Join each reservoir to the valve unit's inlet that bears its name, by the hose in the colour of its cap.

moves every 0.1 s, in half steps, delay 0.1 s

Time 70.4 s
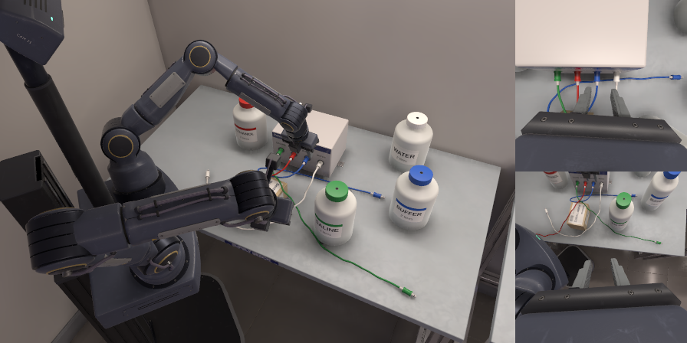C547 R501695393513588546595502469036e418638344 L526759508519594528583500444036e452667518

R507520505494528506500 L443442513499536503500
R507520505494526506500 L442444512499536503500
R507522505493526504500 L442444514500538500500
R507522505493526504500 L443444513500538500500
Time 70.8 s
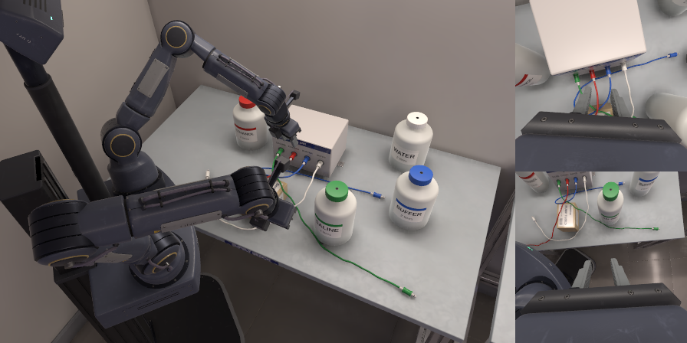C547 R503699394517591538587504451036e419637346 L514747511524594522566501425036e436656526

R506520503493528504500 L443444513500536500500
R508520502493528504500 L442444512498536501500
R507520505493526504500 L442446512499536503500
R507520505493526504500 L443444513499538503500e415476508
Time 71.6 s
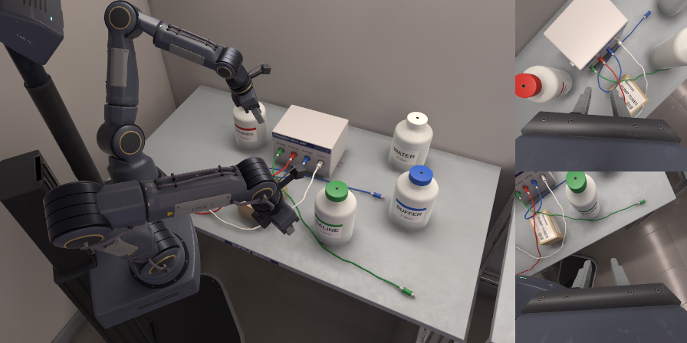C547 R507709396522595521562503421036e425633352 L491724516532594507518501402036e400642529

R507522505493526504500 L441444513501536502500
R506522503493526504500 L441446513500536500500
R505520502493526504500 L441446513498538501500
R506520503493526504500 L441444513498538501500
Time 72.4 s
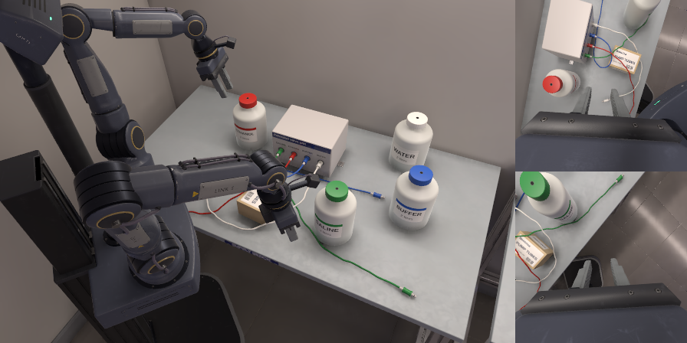C547 R511718398520598503528497404036e437631360 L467701521530595490466501406036e377629501

R505518504495526503500 L439446514498538501500
R506520506493526504500 L434444516501536502500
R506522506493526504500 L427442518501532502500
R508528507496522505500 L423446518499524503500
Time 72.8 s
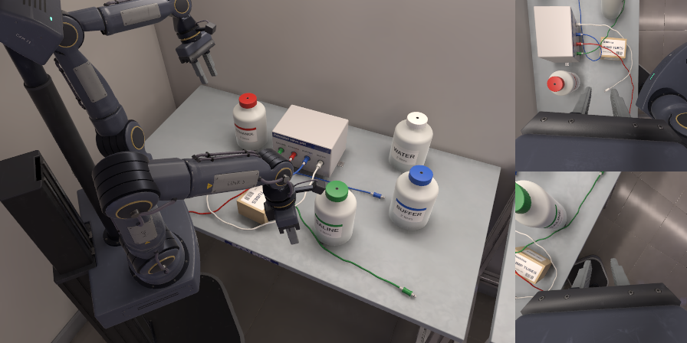C547 R513723399517598494508493401036e444631364 L454690524526595482442501419036e375627490

R511534508497516502500 L426458519498514501500
R512534509498510501500 L442480514e499498469
R510528510 L464508509
R508520507 L482522505
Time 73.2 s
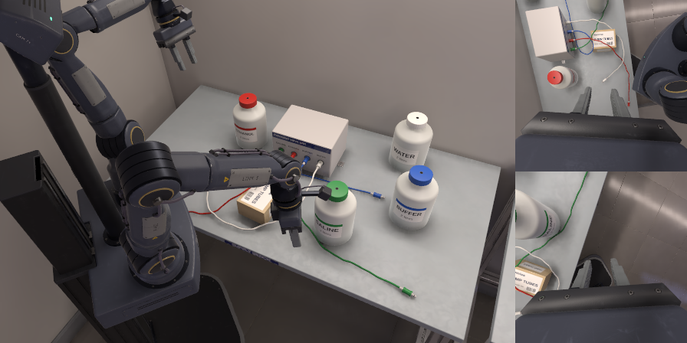C547 R515730401513599489496490401036e452631370 L440681527524595479433501426036e373627482

R504512503 L494518501
R500504500500500500500 L496508500
R497500499
hold
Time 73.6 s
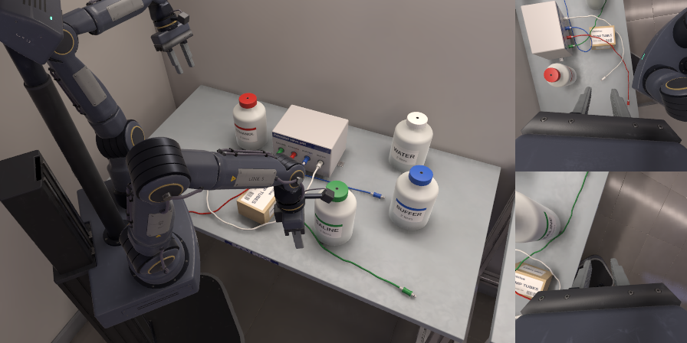C547 R517733402513599489495490401036e454631372 L438685528524595478433500426036e373627481

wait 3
R499498498
R498500497
R498500497
hold
hold
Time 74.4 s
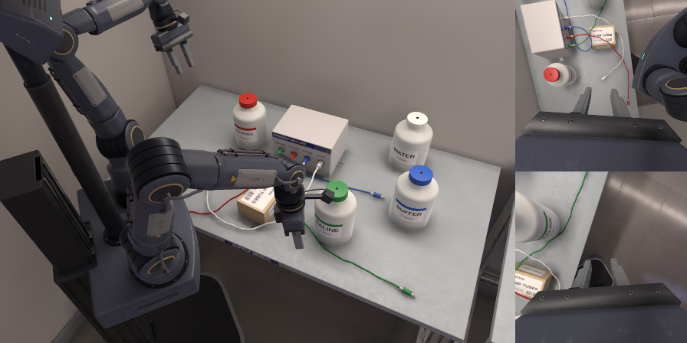C547 R517733402513599489495490401036e454631372 L438685528523595479433500426036e373627481

B500499501
B503495507
B508487518
B514477532
B520469543
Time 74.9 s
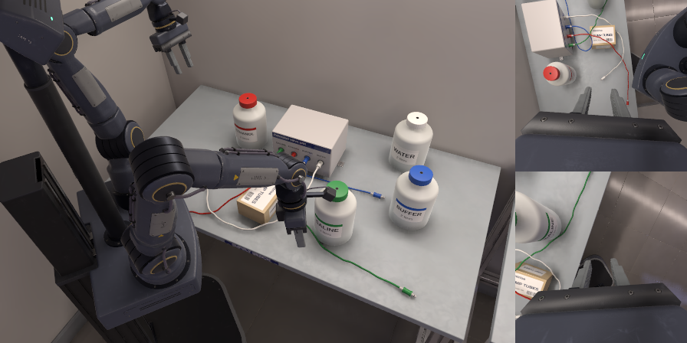C547 R519733403513599489498490401036e458631372 L437685528524595479435500424036e374627479

B526461555
B529455563
B533450571
B536447576
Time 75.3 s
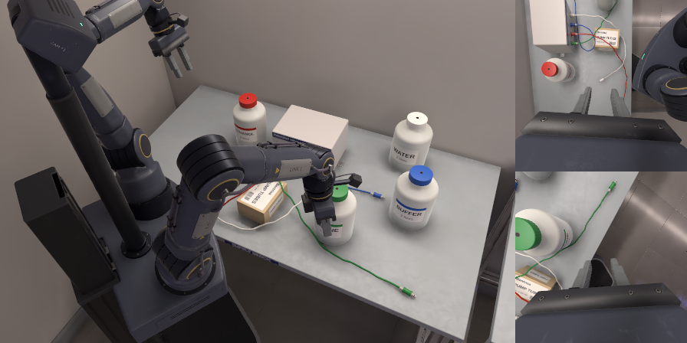C547 R537733412515599492513490401036e481631372 L437685523527595483447500416036e382627466

B537446577
B538444579
B537446577
B534449573
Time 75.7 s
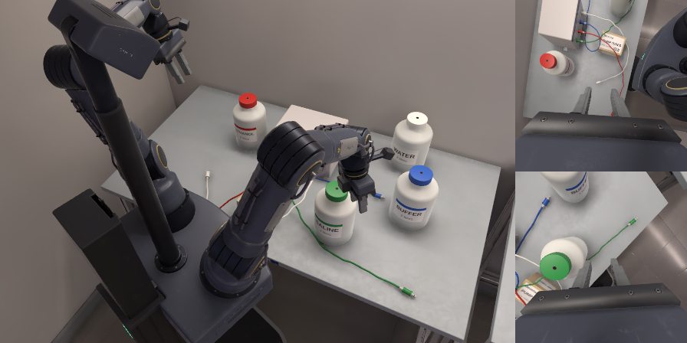C547 R561733430516599495535490407036e515631379 L439685516530595490467500406036e398627447

B532452569
B528457560
B523464550
B518472540
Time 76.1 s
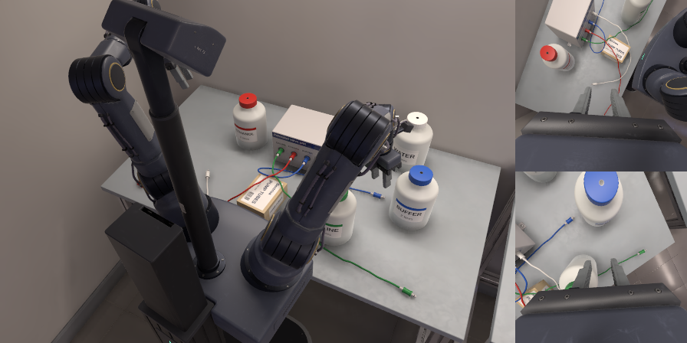C547 R578733450517599498553490416036e543631391 L442685510531595496486500401036e414627435

B512482526
B506490514
hold
hold
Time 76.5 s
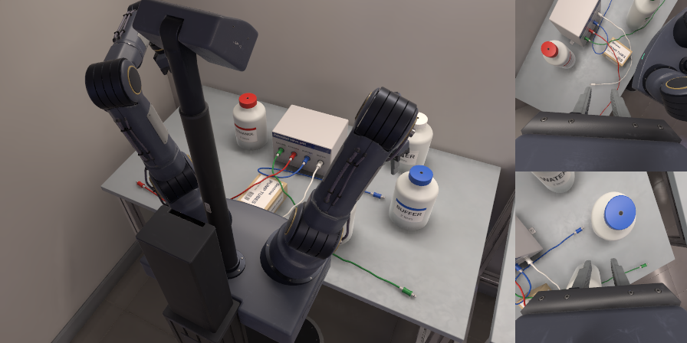C547 R584733460517599500560490420036e554631398 L443685508532595498495500400036e422627431

hold
hold
hold
hold
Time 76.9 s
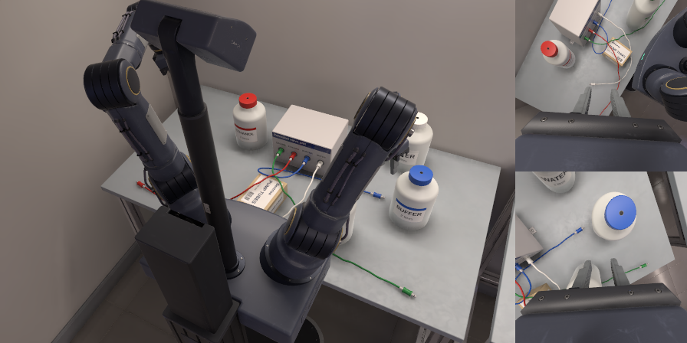C547 R584733460517599500560490420036e555631398 L443685508532595498495500400036e422627431

hold
R498514505
R502532515500502500500
R503546521502510499500
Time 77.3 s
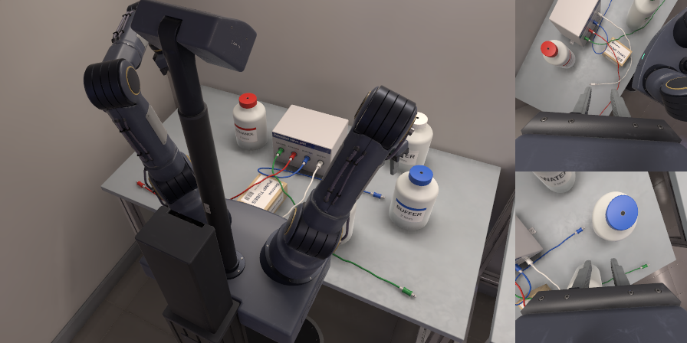C547 R584735461517599500560490420036e555632399 L443685508532595498495500400036e422627431

R505552525503518496500
R504550523504528495500
R503544521504534495500
R502542520504538495500
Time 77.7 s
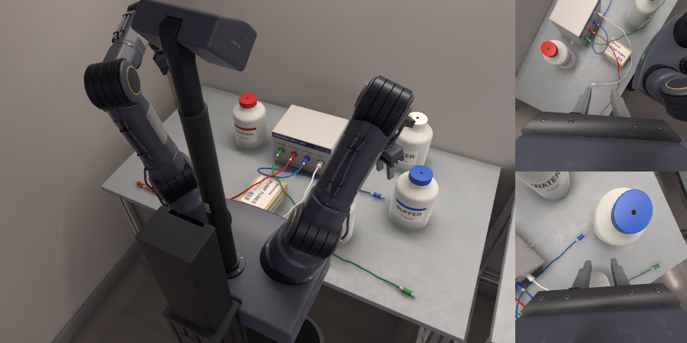C547 R585746466519598499546490412036e557634411 L443685508532595498495500400036e422627431

R503542521504536495500
R505544520506536494500
R504542519506536494500
R502540520504536495500
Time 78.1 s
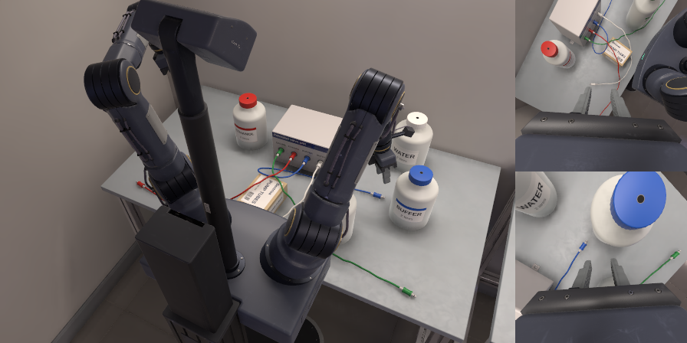C547 R586755471522598496520492402036e556638423 L443685508532595498495500400036e422627431

R502542520504538495500
R504542519504536495500
R504544519504536495500
R504544519506536494500
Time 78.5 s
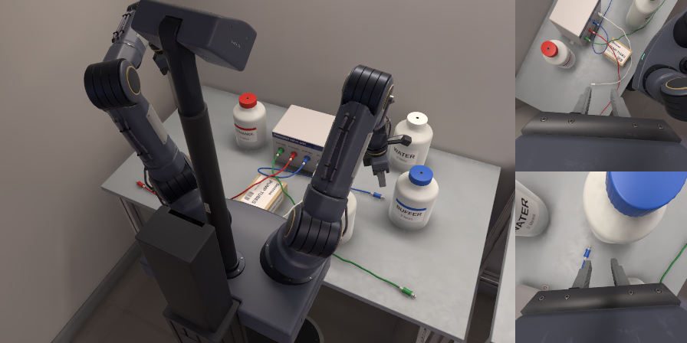C547 R587764475523597493493494400036e555644435 L443685508532595498495500400036e422627431

R502544520506536494500
R502542520504536495500
R502542520504536495500
R503546521504532495500
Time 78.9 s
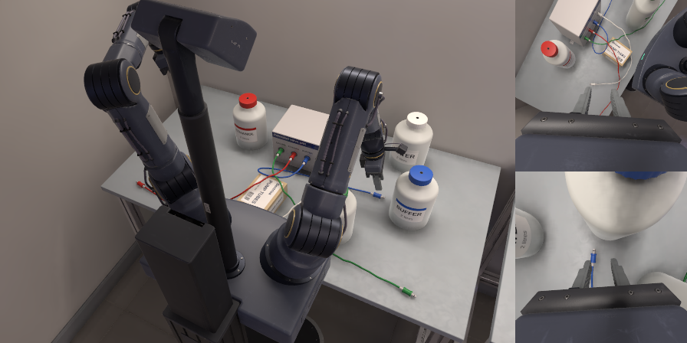C547 R587774480524596489466498406036e552651447 L443685508532595498495500400036e422627430

R503546521503524496500
R504542519
R503536517
R501522511
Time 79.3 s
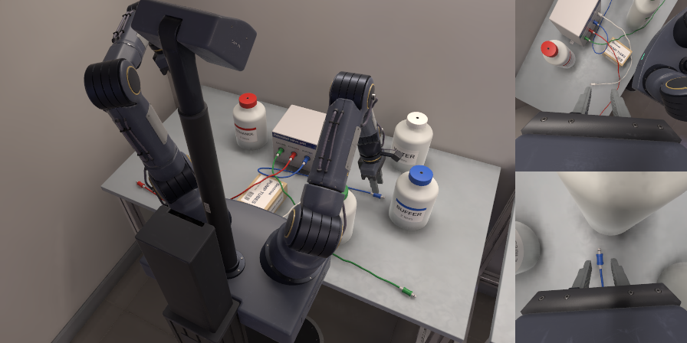C547 R588783485525596486453500412036e551660456 L443685508532595498495500400036e422627430

R500510504
hold
R500500500
hold
R499500498
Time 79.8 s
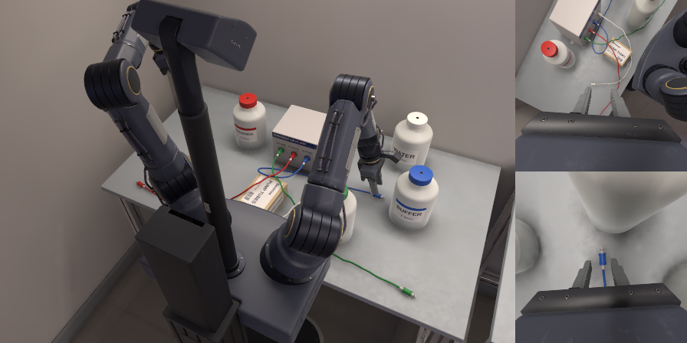C547 R588786486525596487454500411036e551663458 L443685508532595498495500400036e422627430

hold
hold
R500508496500502500500
R501518490
R502528492500502500500
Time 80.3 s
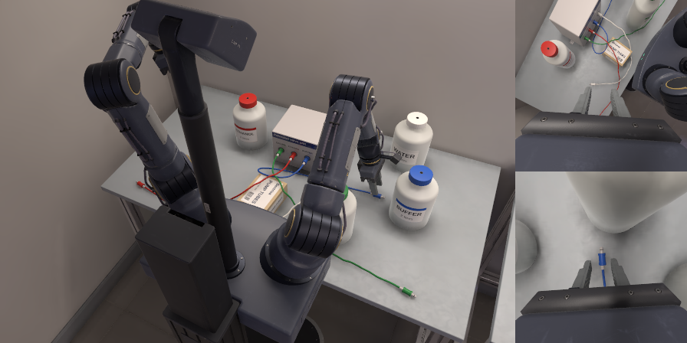C547 R588787485525596487453500412036e551664458 L443685508532595498495500400036e422627430

R501532493
R500530496
R501520497
R499512498
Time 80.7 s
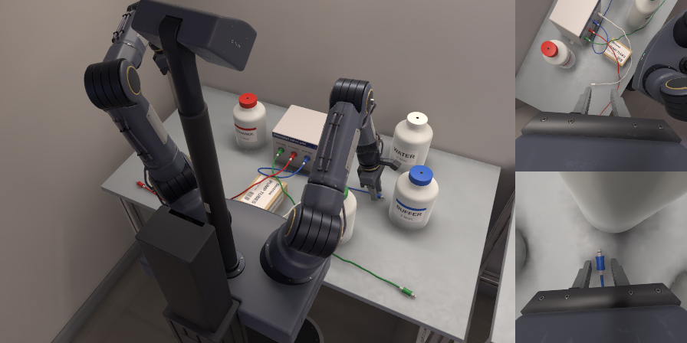C547 R588794484524596486453499412036e552668461 L443685508532595498495500400036e422627430

hold
R499502498
hold
hold
hold
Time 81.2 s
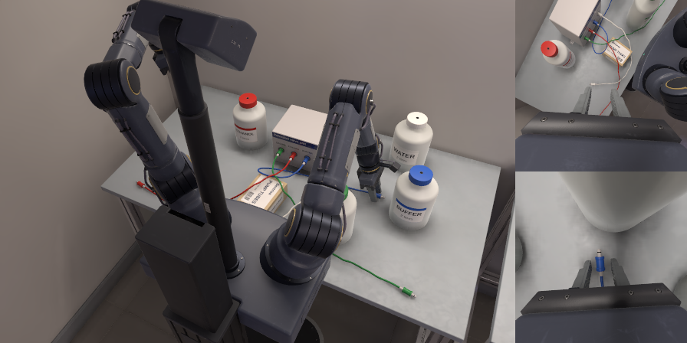C547 R588795485524596486453500412036e552670462 L443685508532595498495500400036e422627430

R499498498502500499464
hold
hold
hold
hold
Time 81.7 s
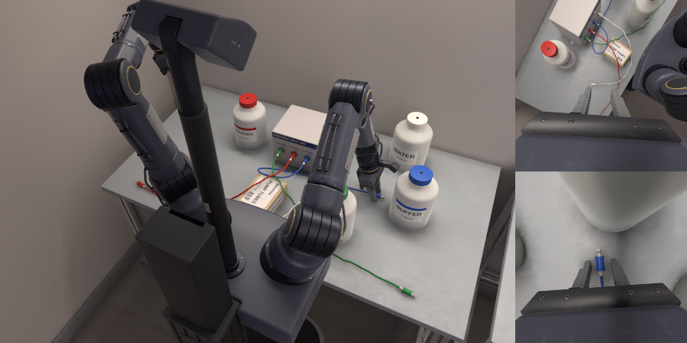C547 R588795485525596487453501412035e552670462 L443685508532595498495500400036e422627430

hold
hold
hold
R501490497
R501472497e507480484
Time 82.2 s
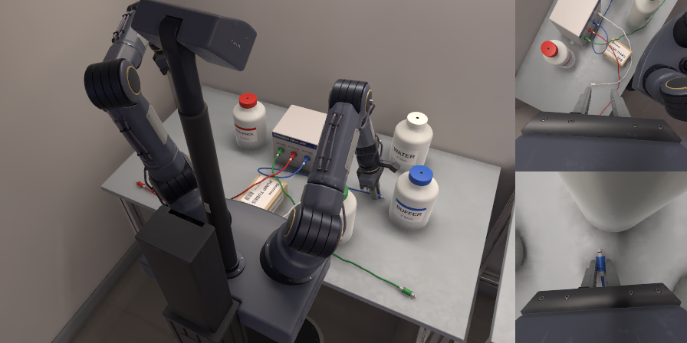C547 R588795485525596487453500412015e552670462 L443685508532595498495500400036e422627430

R497448499
R494426501
R474418507499502503500
R444420520500502504500
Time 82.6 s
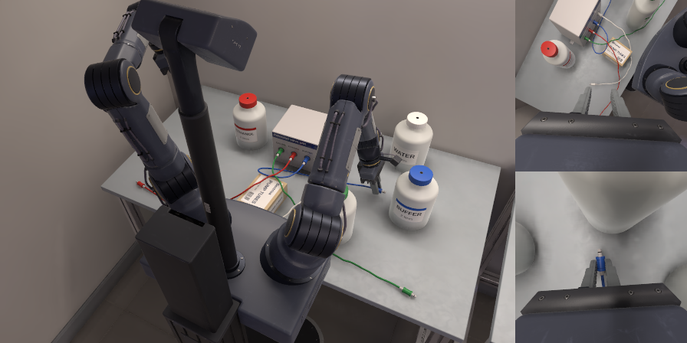C547 R588785485525596487453501412015e551662457 L443685508532595498495500400036e422627430

R418430530503500505500
R408438536508502510500
R406444537511502515500
R403448536512502518500
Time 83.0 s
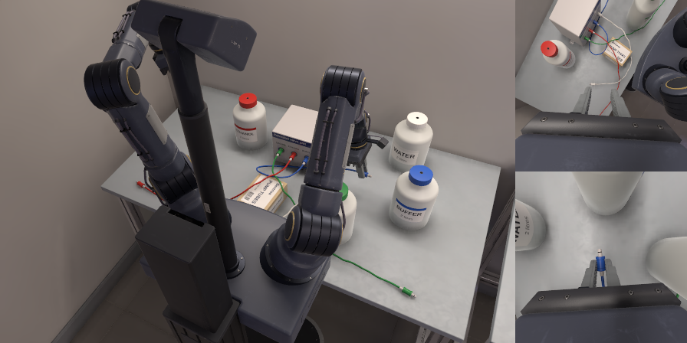C547 R573770491521597490452501413015e544652451 L442685508532595498495500400036e422627430

R401448537514504522500
R401450537514504522500
R398448539515502523500
R400448538514502522500e501482477
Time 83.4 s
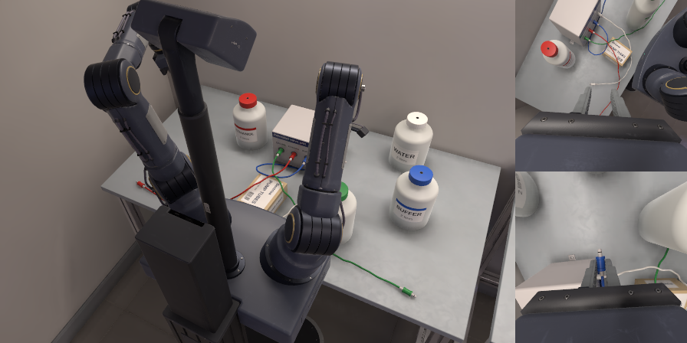C547 R552759499507600499449503414015e541645444 L443685508532595498495500400036e422627431

R402448539514504522500
R404448538517504522500
R402446539517502522500
R400444538516502521500
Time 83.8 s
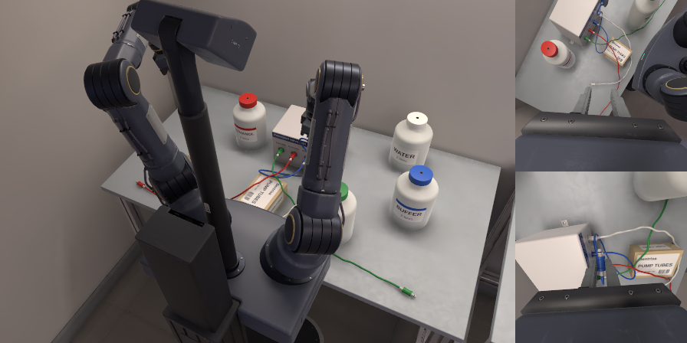C547 R531748507491599510447504415015e539642440 L443685508532595498495500400036e422627431

R401446537514504522500
R400442538515504523500
R423442522518502524500
R465444494517502522500
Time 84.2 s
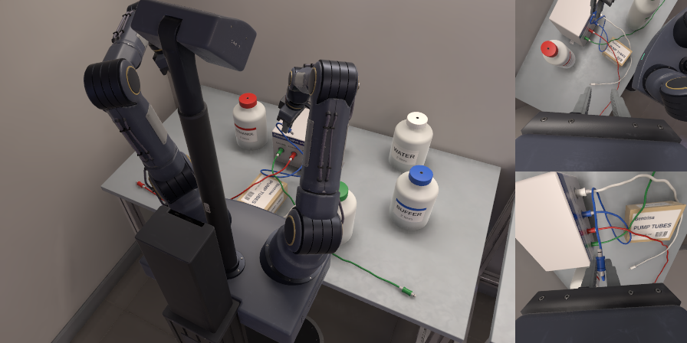C547 R510737516477595521444504417015e536640438 L443685508532595498495500400036e422627431

R516456468515502523500
R560480451515502523500
R587496442515504523500
R592502439514504522500
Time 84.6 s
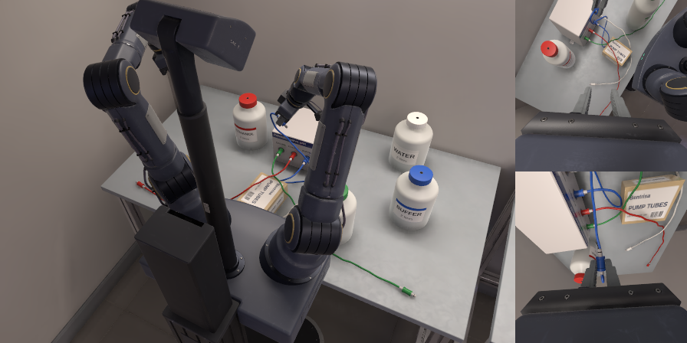C547 R511728511462587532442505419015e546636427 L442685508532595498495500400036e422627431

R590504440513502520500
R590504443515502519500
R591504442514502522500
R593504441514502522500
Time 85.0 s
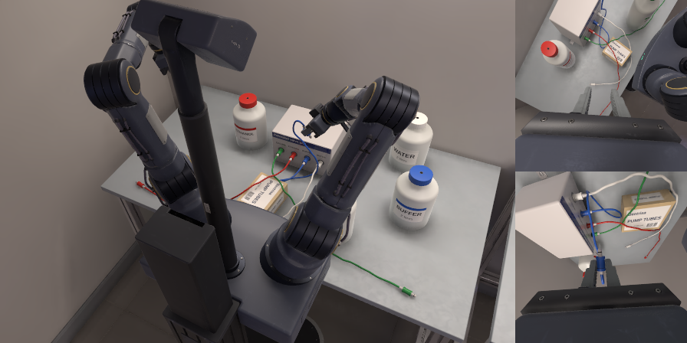C547 R530729499451576542439505421015e562637412 L443685508532595498495500400036e422627431

R591504442514502522500
R593502441516504521500
R590502443515504519500
R590502443513502520500
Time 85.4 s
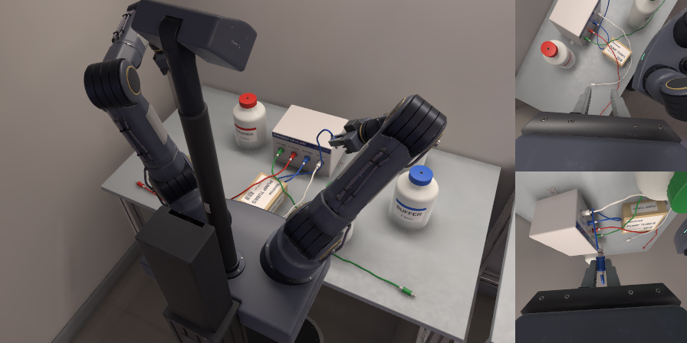C547 R550730487441562551437503423015e571640401 L443685508532595498495500400036e422627431

R589502441514502522500e541530475
R590502440514502522500e544534476
R593500441516502521500e544538480
R593502441513502520500e546542484
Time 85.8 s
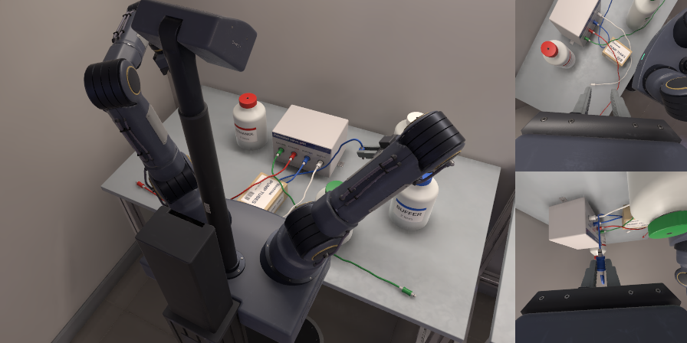C547 R569730475434547559434502424015e579646395 L443685508532595498495500400036e422627431

R591502442512502518500
R592504439512502516500
R587504442509502511500
R576504451504502507500
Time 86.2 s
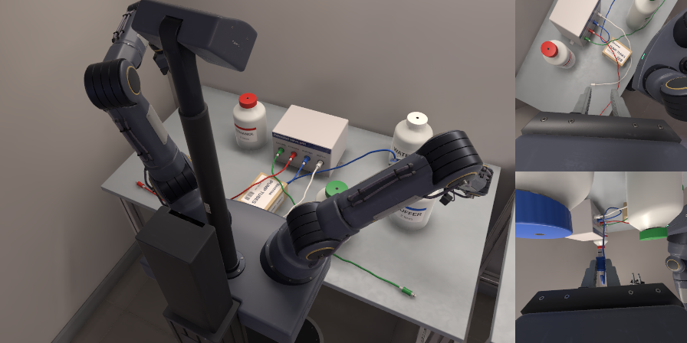C547 R590731463430532563433500426015e588656392 L443685508532595498495500400036e422627431

R560502460
R543502471
R528500480
R516500488
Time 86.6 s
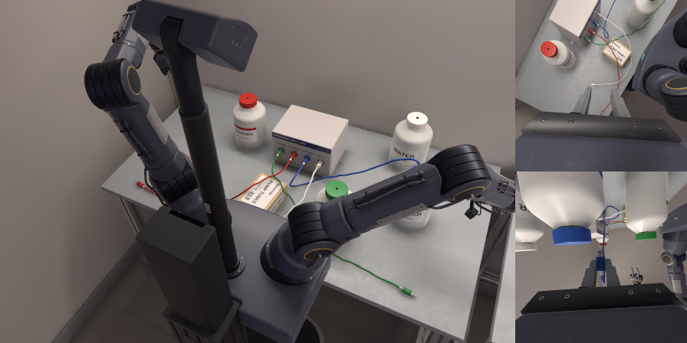C547 R603732454429529564433499426015e593662390 L443685508532595498495500400036e422627431

R506498494
hold
hold
hold
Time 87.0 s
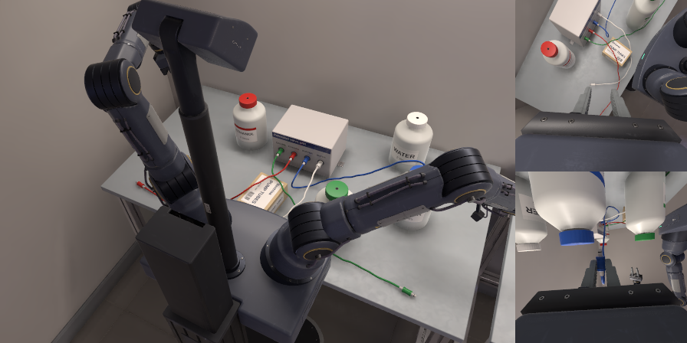C547 R606732453429529564433499426015e594663390 L443685508532595498495500400036e422627431

hold
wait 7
R501500513502500499500
R506502527
R509502536
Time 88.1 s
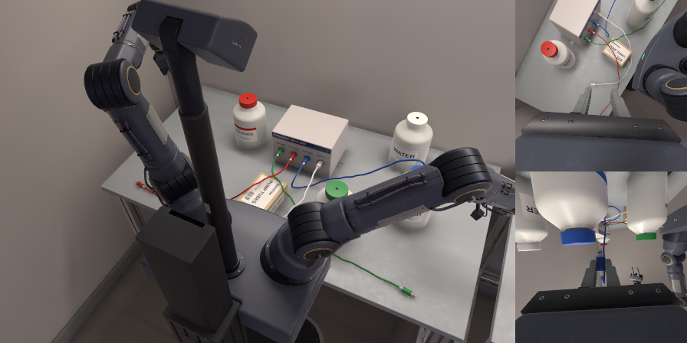C547 R606732454429528565433500426015e594664390 L443685508532595498495500400036e422627431

R511502540
R509502536
R506502527
R502500515
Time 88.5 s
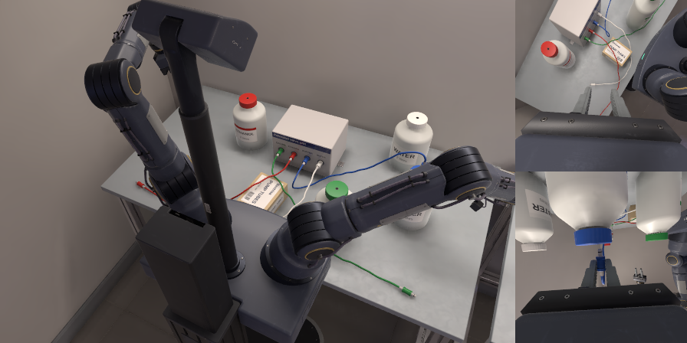C547 R609733462429529564433500426015e597667394 L443685508532595498495500400036e422627431

R501500506503500501500
R499504503
R498508501
R497508499
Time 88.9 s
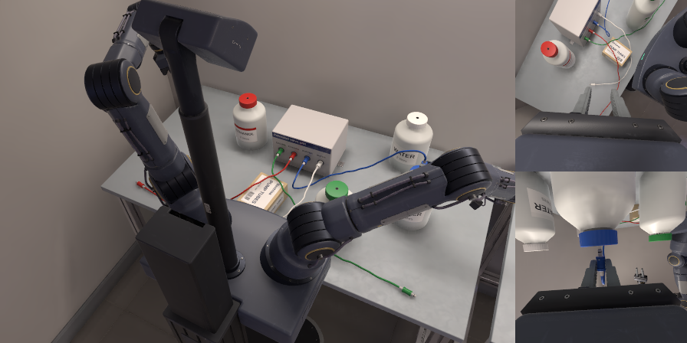C547 R609734464429528565433500426015e598669396 L443685508532595498495500400036e422627431

R497508499
R497508499
R497506499
hold
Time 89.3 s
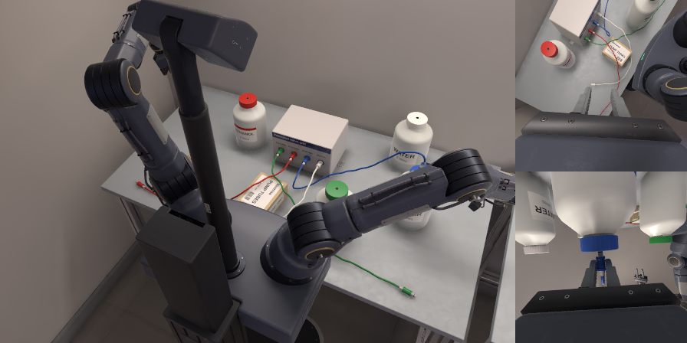C547 R609736464429527565433501426015e598670396 L443685508532595498495500400036e422627431

hold
R497502499
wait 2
R497508499
R497514499
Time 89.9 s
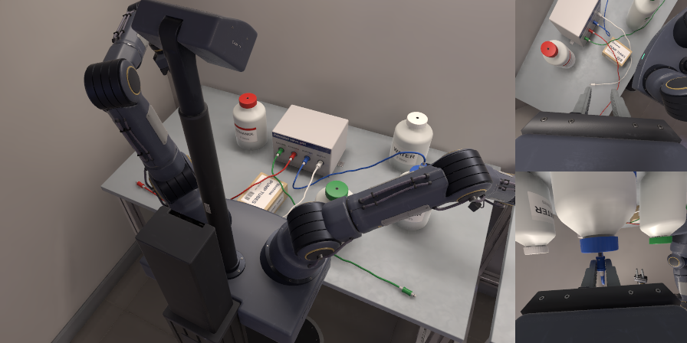C547 R609736464429527565433501426015e599671396 L443685508532595498495500400036e422627431

R497520499
R497520499
R497520499
R497514499
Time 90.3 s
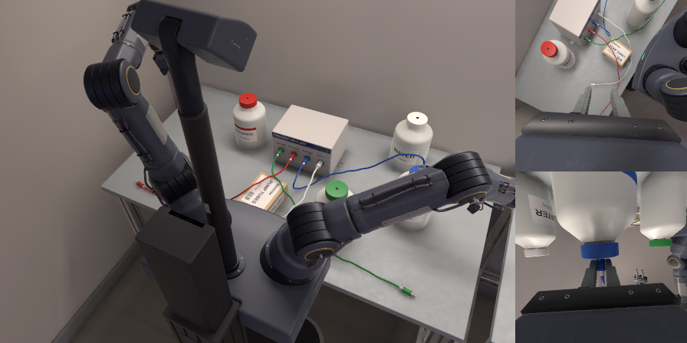C547 R609739464429526565433501426015e599672396 L443685508532595498495500400036e422627431

R497514499
hold
R497508499
R497502499
R497500499
R497498499
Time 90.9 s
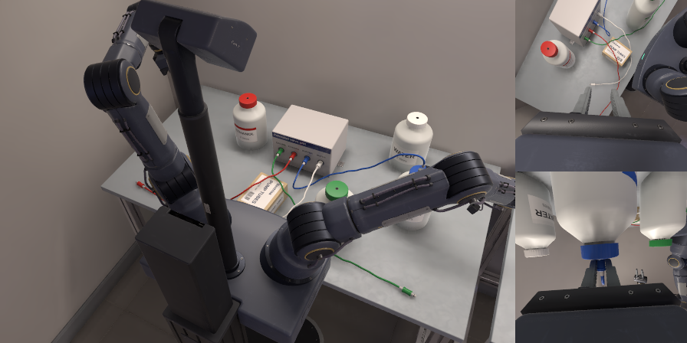C547 R609739464429527565433501426015e599673396 L443685508532595498495500400036e422627431

hold
hold
R497496499499500498521
hold
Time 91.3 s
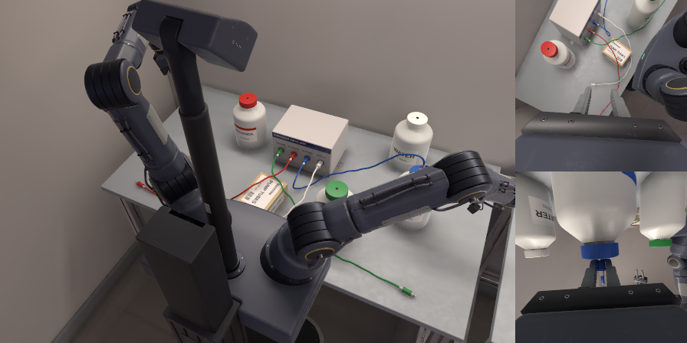C547 R609739464429527565433500426015e599672396 L443685508532595498495500400036e422627431

hold
hold
hold
hold
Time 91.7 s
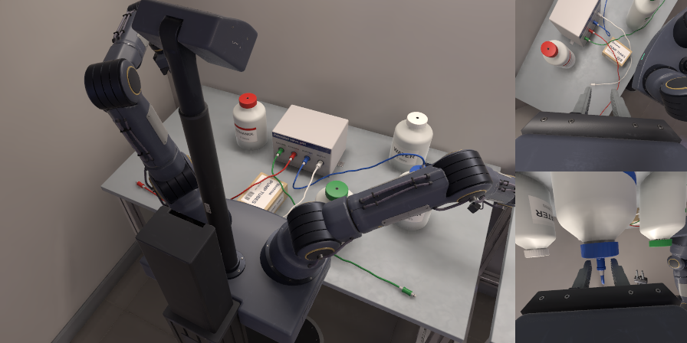C547 R609738464429528565433501426036e599672396 L443685508532595498495500400036e422627431

R504496491
R516492480
R532480466
R546464456
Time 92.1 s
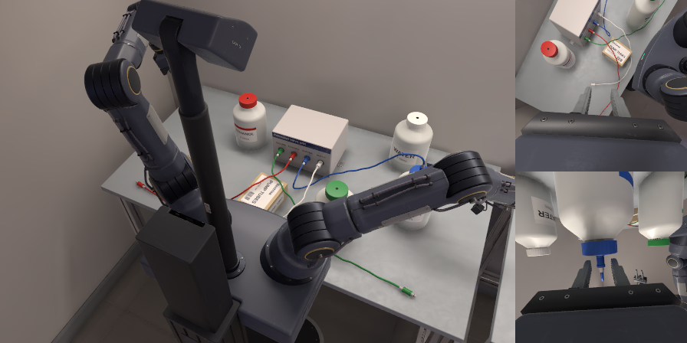C547 R612737461429528565433501426036e599672396 L443685508532595498495500400036e422627431

R548442455
R541418459
R530400467
R518390479
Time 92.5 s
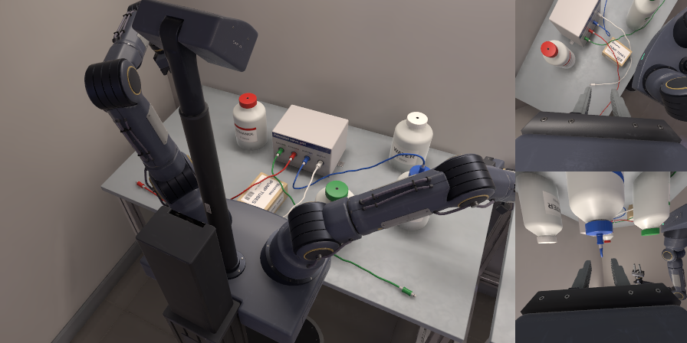C547 R622724452429528565433500426036e599671392 L443685508532595498495500400036e422627431

R509388491
R501384497
R484388504
R465392511502498499500
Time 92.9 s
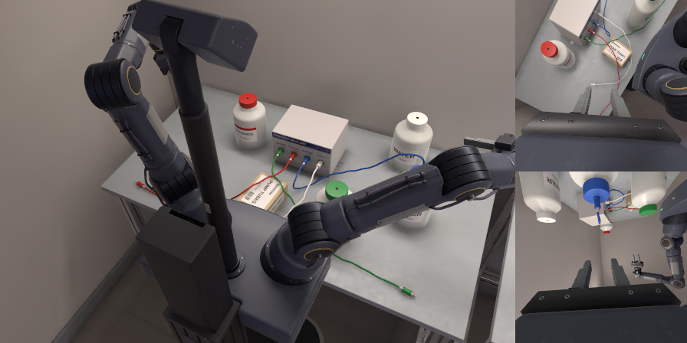C547 R624700451429528565433500426036e594663391 L443685508532595498495500400036e422627431

R439416518504494495500
R413454525506488490500
R402490530509482483500
R404516529512478480500
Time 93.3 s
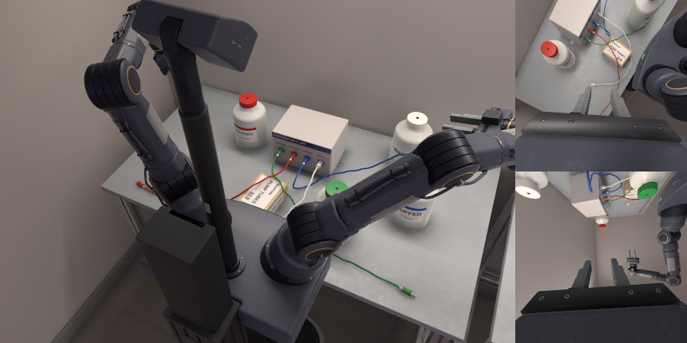C547 R610686455427530561438506422036e584651390 L443685508532595498495500400036e422627431

R409532526511476478500
R415540524511476475500
R415544524511474475500
R417546524511474475500
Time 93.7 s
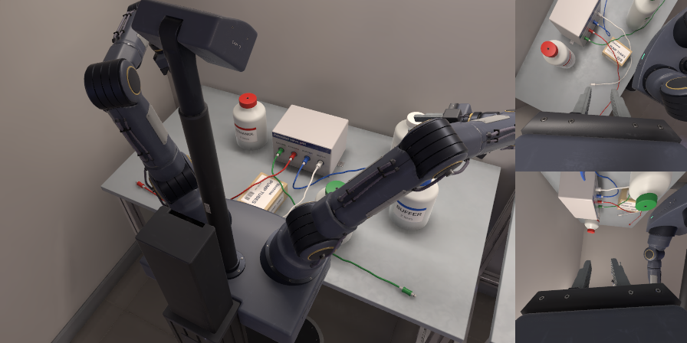C547 R591693461423538551454522414036e577644390 L443685508532595498495500400036e422627431

R419546523511476475500
R420546524512476477500
R419546523512474477500
R421544523511476475500
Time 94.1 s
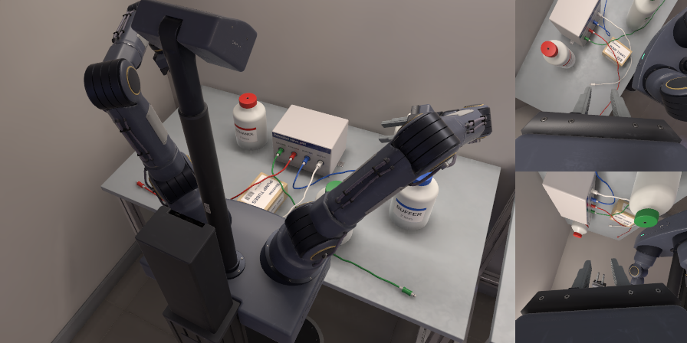C547 R574704467422547540476536410036e573641391 L443685508532595498495500400036e422627431

R421546523513476474500e494496506
R421546523511476475500
R421546523511476475500
R418546525511474475500
